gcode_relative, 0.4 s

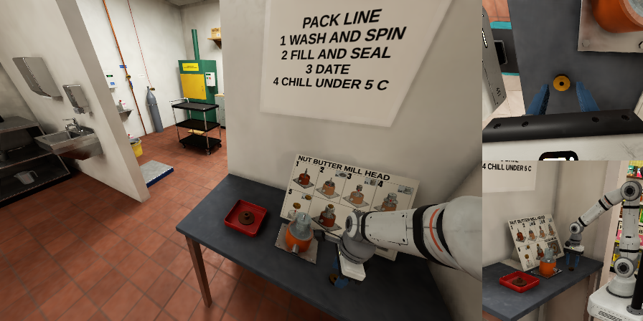R 371 41 43, 0 0 -100, 99 13 0, 46. Base. Camera 4 192 609, 76 40 -51, 47 -89 0

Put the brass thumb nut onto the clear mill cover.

G91 G1 X0.4 Y-0.4 Z-8.3 A0.1 B0.1 C0.7 S45.7
